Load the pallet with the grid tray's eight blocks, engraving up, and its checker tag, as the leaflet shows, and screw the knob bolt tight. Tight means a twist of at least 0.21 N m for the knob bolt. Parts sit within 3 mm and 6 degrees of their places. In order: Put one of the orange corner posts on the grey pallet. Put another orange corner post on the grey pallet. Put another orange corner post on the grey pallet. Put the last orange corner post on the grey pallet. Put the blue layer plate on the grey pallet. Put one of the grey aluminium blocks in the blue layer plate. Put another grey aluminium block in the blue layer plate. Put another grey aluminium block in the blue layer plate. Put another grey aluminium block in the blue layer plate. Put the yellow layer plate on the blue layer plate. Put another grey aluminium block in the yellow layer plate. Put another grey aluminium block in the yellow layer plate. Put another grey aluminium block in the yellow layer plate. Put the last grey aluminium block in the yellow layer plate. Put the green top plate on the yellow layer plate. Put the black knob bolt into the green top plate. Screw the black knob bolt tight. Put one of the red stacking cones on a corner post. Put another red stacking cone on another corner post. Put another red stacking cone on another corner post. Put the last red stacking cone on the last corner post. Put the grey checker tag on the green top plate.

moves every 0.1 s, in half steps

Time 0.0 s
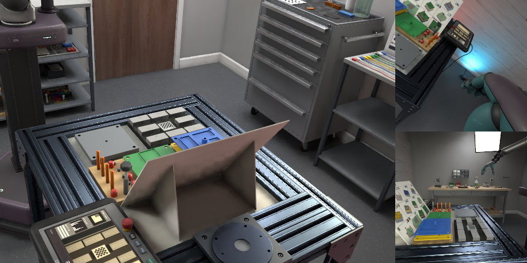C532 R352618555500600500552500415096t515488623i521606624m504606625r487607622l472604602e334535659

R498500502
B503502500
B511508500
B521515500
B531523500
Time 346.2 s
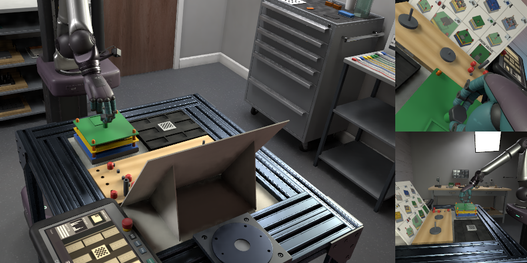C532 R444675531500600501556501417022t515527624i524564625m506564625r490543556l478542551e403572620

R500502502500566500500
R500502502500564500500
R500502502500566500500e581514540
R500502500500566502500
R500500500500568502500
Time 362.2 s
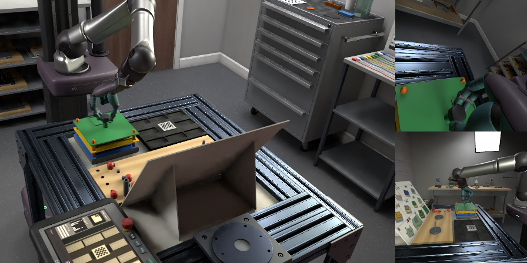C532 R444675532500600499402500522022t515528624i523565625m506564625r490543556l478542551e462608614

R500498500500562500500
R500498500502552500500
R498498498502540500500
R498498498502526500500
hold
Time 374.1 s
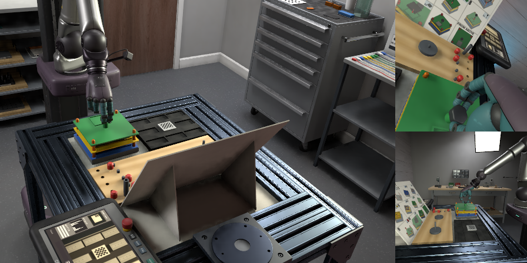C532 R444675531500600500530500405022t514527624i524563625m506564625r490543556l478542551e409572624

R498496502500558500500
R498496502498552502500t503514497i498494498
R498496502498542502500
R498498502498530502500
hold
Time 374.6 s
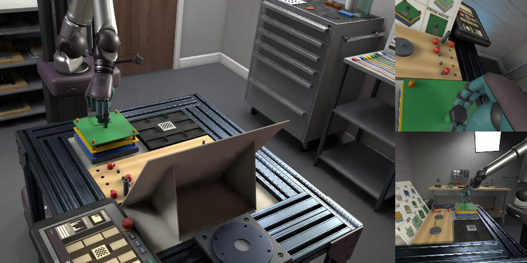C532 R444675531500600500493500400022t514527624i523563625m506564626r490543556l478542551e422575630

R498498502500508500500
hold
hold
hold
R498498502500520500500
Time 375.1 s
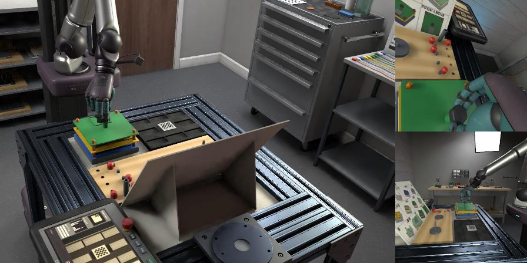C532 R444675531500600500490500401022t514527624i523563625m506564626r490543556l478542551e423575631

R498498502500540500500
R500498500500556500500
R500498500500560500500
R498498500500558500500
R498498500500552500500
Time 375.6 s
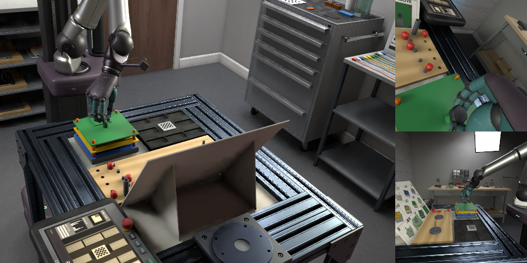C532 R444675531500600500455500411022t514527624i523564625m506564626r490543556l478542551e436581634

R498498502500540500500
R498498502500528500500
R498498502500516500500
hold
R498498502500504500500
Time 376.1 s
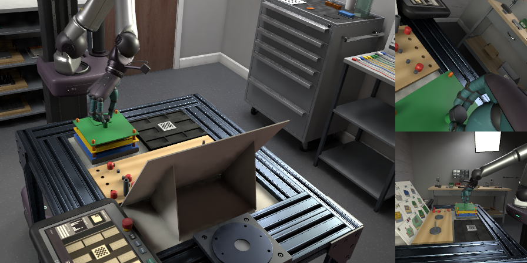C532 R444675531500600500441500419022t515527624i523564625m506564626r490543556l478542551e442585634

hold
hold
hold
R498498500500520500500
R498498500500540500500
R498498500500554500500
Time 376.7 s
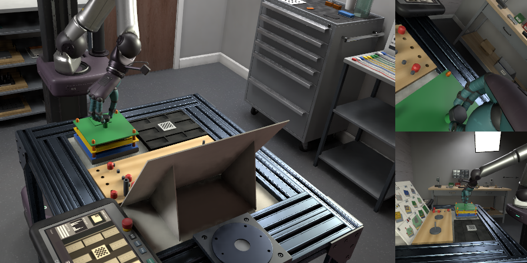C532 R444675531500600500437500422022t515527624i523564625m506564626r490543556l478542551e445587634

R498498502500560500500
R498498502500558498500
R498498502500552498500
R498498502500540500500
R498498502500528500500
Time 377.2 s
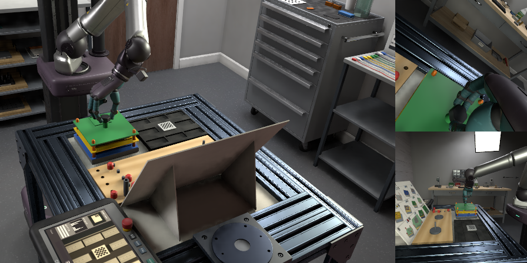C532 R444675531500600500413500452022t515528624i523564625m506565626r490543556l478542551e454595630

R498498502500516500500
hold
hold
hold
R498498500500520500500
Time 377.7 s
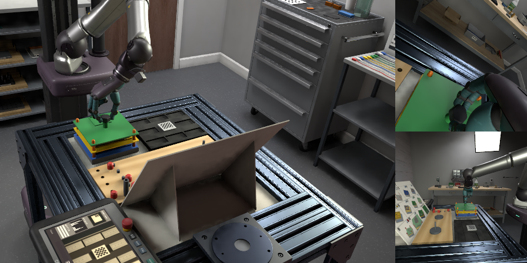C532 R444675531500600499408500460022t515528624i523564625m506564626r490543556l478542551e455596629

R498498500500540500500
R498498500500554500500
R498498500500560498500
R498498502500558498500t501513496
R498498502502552498500
